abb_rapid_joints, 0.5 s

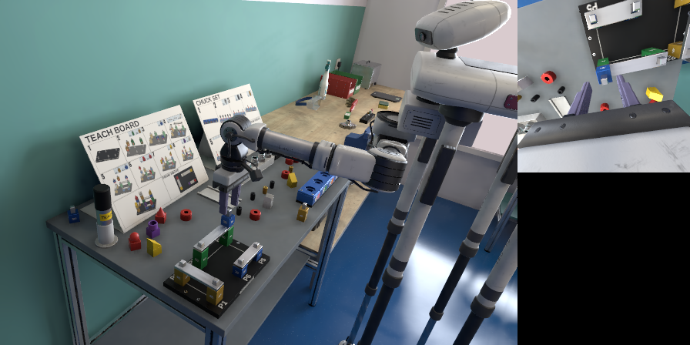R joints -93 102 88 93 78 92 8, 618 384 1025, 0 1 -100, 15 99 0, 46. Torso joints 676. Base. Camera 304 1162 1579, 26 -85 -47, -93 -35 12
MoveAbsJ [-92.7,101.8,87.7,93.1,78.4,91.8,7.8], vmax, fine, tool0;
g_MoveTo 46.1;
Set_torso [675.5];
Set_base [0.0,0.0,0.0];

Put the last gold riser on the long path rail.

MoveAbsJ [-92.5,104.3,85.3,91.4,75.8,94.5,8.6], vmax, fine, tool0;
Set_base [0.1,0.2,0.0];
